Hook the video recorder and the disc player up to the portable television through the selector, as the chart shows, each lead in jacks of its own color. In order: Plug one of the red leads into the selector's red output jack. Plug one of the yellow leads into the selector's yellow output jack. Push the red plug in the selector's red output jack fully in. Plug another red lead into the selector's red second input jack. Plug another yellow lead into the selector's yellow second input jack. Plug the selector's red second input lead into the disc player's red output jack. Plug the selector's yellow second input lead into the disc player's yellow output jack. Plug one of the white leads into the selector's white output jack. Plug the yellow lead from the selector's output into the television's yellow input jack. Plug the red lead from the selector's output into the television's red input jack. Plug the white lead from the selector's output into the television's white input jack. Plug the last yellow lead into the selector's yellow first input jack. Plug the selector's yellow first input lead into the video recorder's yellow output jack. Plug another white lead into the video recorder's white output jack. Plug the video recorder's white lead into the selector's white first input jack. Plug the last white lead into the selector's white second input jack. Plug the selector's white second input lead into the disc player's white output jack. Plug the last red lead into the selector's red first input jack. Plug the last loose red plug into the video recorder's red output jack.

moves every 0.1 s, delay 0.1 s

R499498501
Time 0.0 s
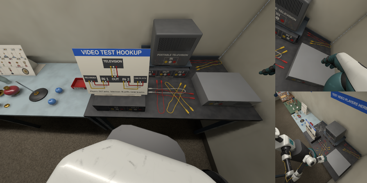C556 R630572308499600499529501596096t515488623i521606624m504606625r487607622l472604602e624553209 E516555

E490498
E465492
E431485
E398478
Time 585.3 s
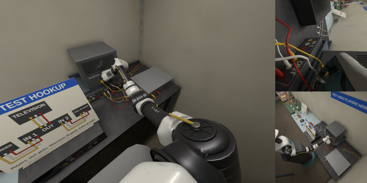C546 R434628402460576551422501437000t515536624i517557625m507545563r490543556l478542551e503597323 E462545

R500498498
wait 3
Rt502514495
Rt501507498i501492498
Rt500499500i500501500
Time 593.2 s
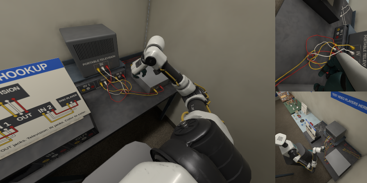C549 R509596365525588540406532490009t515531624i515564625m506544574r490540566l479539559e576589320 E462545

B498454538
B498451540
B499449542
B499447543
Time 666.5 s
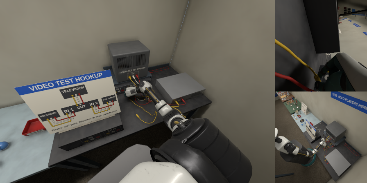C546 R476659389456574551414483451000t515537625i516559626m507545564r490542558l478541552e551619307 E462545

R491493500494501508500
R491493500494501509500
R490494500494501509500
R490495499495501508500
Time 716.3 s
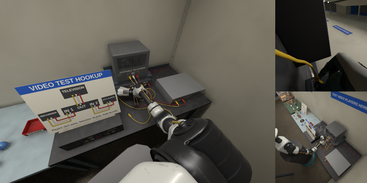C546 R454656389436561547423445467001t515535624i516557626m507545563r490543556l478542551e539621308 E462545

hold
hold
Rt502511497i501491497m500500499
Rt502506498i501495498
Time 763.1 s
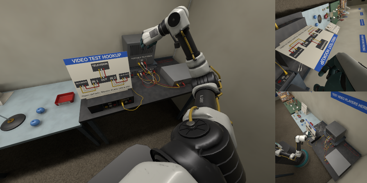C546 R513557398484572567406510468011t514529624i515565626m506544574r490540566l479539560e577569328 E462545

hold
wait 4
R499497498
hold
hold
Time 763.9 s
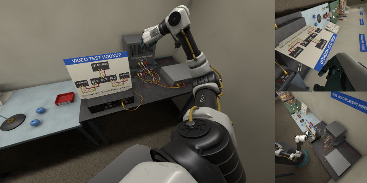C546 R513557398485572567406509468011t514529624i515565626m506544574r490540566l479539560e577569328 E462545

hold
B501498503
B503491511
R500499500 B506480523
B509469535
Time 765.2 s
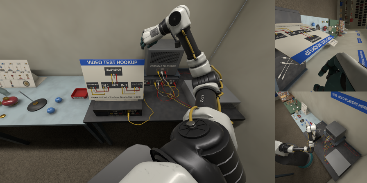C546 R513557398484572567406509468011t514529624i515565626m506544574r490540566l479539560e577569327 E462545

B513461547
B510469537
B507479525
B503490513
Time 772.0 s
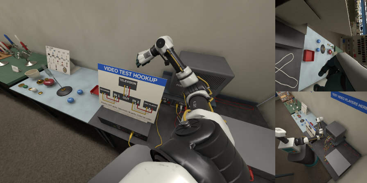C546 R506593401479581554410506457011t514529624i515565626m506544574r490540566l479539560e573582326 E462545

R496540500498498501500
R494540501498498501500
R495536500498499501500
R496529499
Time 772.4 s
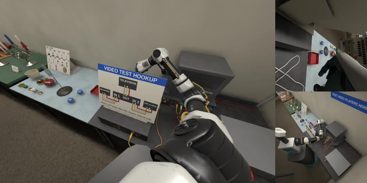C546 R504610401476583551411503454011t514529624i515565626m506544574r490540566l479539560e571589323 E462545

R498522498
R499516498500500501500
hold
R500501499500500500500
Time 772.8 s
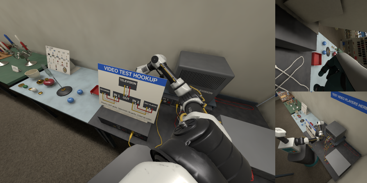C546 R503619401475583550411501454011t514529624i515565626m506544574r490540566l479539560e570594321 E462545

hold
hold
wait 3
R500497498
hold
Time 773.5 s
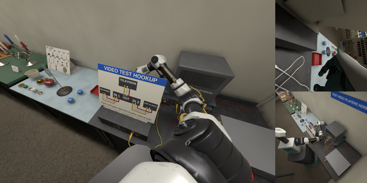C546 R504619401475583550411501454011t514529624i515565626m506544574r490540566l479539560e569594321 E462545

hold
hold
R499506499t501502500i500496499
R498514499500500501500t501508498i501491497m500500498r500500498l500500499
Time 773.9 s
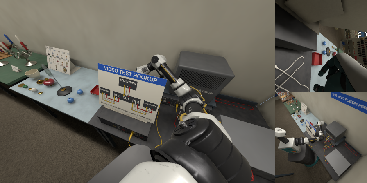C546 R504619401475583550411501454011t515529624i515565626m506544574r490540566l479539560e570594321 E462545

R498523499t500503499i500496499m500499500r500499500l500499500
R498527499t501507498i501494498m500500498r500500498l500500498
R497530499t501510497i501491497m500500497r500500497l500500497
R497532498501501501500m500500497l501500497
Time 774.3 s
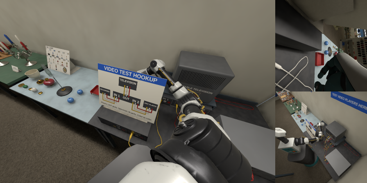C546 R503629402475583550411500454000t516536622i516556623m506543572r490540564l479539558e568598320 E462545

R497534498t499495502i499506502m500500503r500500502l500500502
R496535498502500501500t499490503i498511503m500500502r500500502l500500502
R494535498i498509503m500500502r500500502
R494534497503500501500m500500501r500500502l500500501
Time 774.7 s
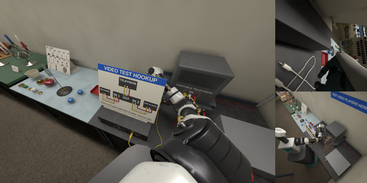C546 R501643401473582551411500454004t515533624i516561624m506543573r490540565l479539558e565604317 E462545

R494529497
R494524496502499500500
R495517497502499500500
R496513497
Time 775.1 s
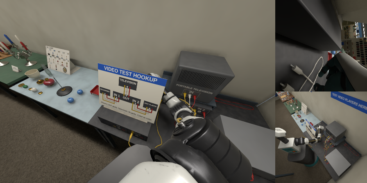C546 R499655401473580553411500454008t515531624i515563625m507543574r490540566l479539559e560609314 E462545

R498506498
hold
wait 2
R500500499501500500500
R500503499501500501500
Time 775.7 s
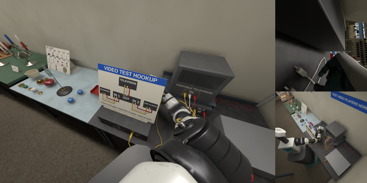C546 R498658401472580554411501454008t515531624i515563625m507543574r490540566l479539559e558611313 E462545

R500507498502499501500
R500510498502499501500
R500511498502500501500
R499511499501500501500
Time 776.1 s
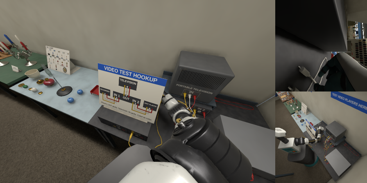C546 R499661401471578555412501453008t515531624i515563625m507543574r490540566l479539559e558612313 E462545

R499508499
R499505498
hold
R500500498
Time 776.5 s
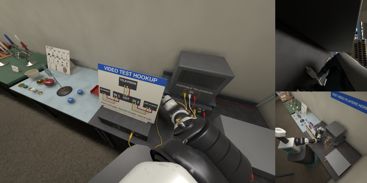C546 R498665401470577556412500453008t515531624i515563625m507543574r490540566l479539559e556613312 E462545

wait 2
Rt501504500i501495500
hold
Rt500505500i501494500
Rt500504500i501493499
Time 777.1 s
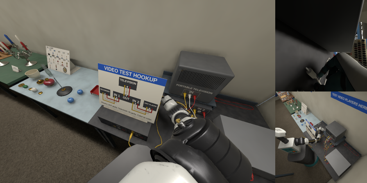C546 R498665401470577556412500453005t515533624i515561626m507543574r490540566l479539559e556613313 E462545

Rt500504500i501492499
Rt500504500i501492499
Rt500504500i501493499
Rt500504500i501492498
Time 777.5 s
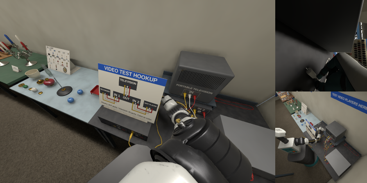C546 R498664401470577556412500453000t515538624i516557626m506543574r490540566l479539559e556613313 E462545

Rt499504500i501492498
Rt499505500
Rt500506500
Ri501491498
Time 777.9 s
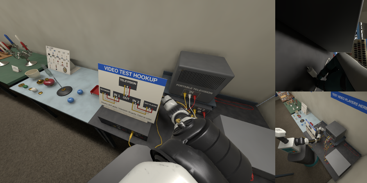C546 R498664401470577556412500453000t515540625i516556627m506543574r490540566l479539559e556613313 E462545

Rt500505498r500500499
Rt501513495i503482494m500500498r500500498l500500498
Rt502521493i504476491m500500497r500500497
Rt502523492i504476490m500500497r500500497l501500497
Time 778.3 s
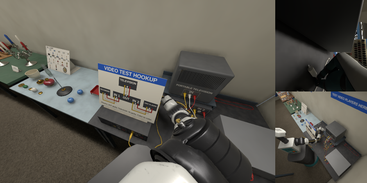C546 R498664401470577556412500453000t515541626i516555626m506543573r490540565l479539559e556613313 E462545

Rm500500497r500500497
Rm500500497r500500497l501501498
Rm500500497r500500497l500501498
R501500499m500500497r500500497l500500498
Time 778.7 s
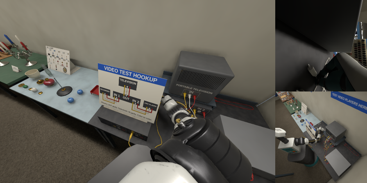C546 R498664401470577556412500453000t516543626i517556627m507544569r490540561l479540555e556613313 E462545

R501497498m500500497r500501497l500500498
R502493497m500500497l500501498
R503489496499501499500m500500497r500501498l500501498
R503486496498503499500t500515495i502480493m500501498r500501498
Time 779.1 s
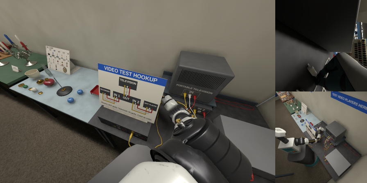C546 R499664400470577556412500453000t516543626i517556627m507544565r490541558l479540553e558612312 E462545

R503485495497504498500t500511496i501485495l500501499
R503485496497504498500r499502499
R503486496498503499500
R502488497498503499500
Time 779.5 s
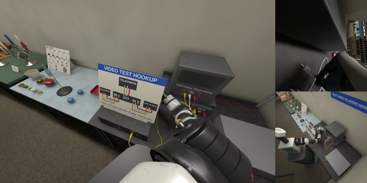C546 R500659399475580555410501457000t515542626i516556627m507544563r490542556l478542551e561611311 E462545

R502490498
R501493498499502499500
hold
hold
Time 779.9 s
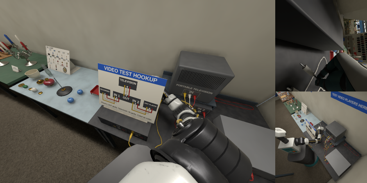C546 R501655398477581554408501460000t515542625i516556627m507544563r490543556l478542551e564610311 E462545

hold
hold
hold
hold
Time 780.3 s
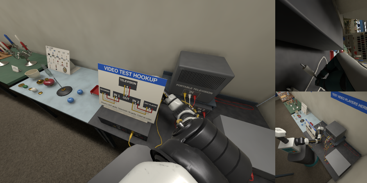C546 R501655398478581554408501460000t515542625i516556627m507544563r490543556l478542551e564610311 E462545

hold
hold
hold
R502493497498499499500
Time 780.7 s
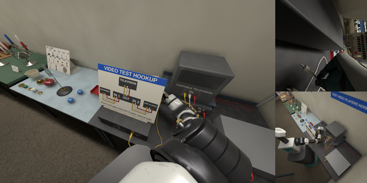C546 R501655398478581554408501460000t515542625i516556627m507544563r490543556l478542551e564610311 E462545

R505487494497497498500
R509481492495496497500
R512478489494496496500
R514474488493495495500
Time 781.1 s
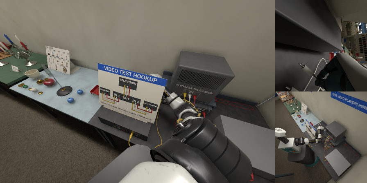C546 R503652397478584550409501458000t515542625i516556627m507544563r490543556l478542551e566608312 E462545

R515473488494495494500
R513471489494495494500t501513496i503484495
R512470490495495494500t501512496i503485495
R510469491495496495500i502485495
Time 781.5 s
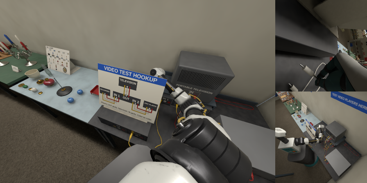C546 R509642392482589541413504452000t515542626i516556627m507544563r490543556l478542551e572600315 E462545

R511469493496496495500
R509467494497496496500
R508467496498497496500
R506467497500498497500
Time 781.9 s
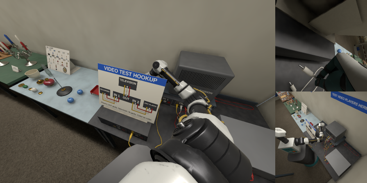C546 R513630389485592535416507446000t515541626i516555626m507544563r490543556l478542551e575593318 E462545

R505467499501498497500
R505467499
R504466499501499498500
R504466499502499499500
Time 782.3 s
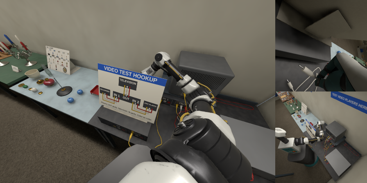C546 R516618389488593535418510444000t515541626i516555626m507544563r490543556l478542551e578586321 E462545

R503466499502499499500
R502466500503499500500
R500466501503500500500
R500466500504500501500
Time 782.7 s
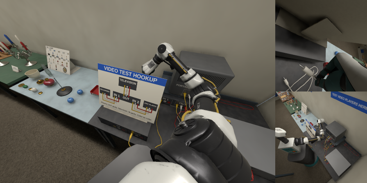C546 R517605389489592538419513443000t515541626i516555626m507544563r490543556l478542551e579580323 E462545

R501467499504500501500
R503470499504500501500
R502474499
R501480499502500500500
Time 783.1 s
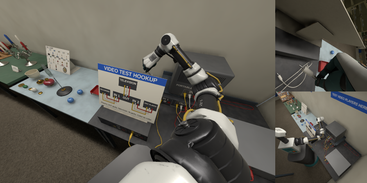C546 R518592390488590543418515444000t515541626i516555626m507544563r490543556l478542551e580575324 E462545

R500486499
R500492499501500500500
hold
R499498499
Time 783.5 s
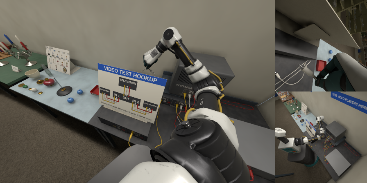C546 R519587390487589544418516444000t515541626i516555626m507544563r490543556l478542551e580573324 E462545

hold
hold
hold
hold
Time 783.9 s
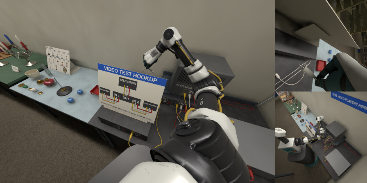C546 R519587390487589544418516445000t515541626i516555626m507544563r490543556l478542551e580573325 E462545

hold
hold
R499493499501501501500
R499488500502501502500
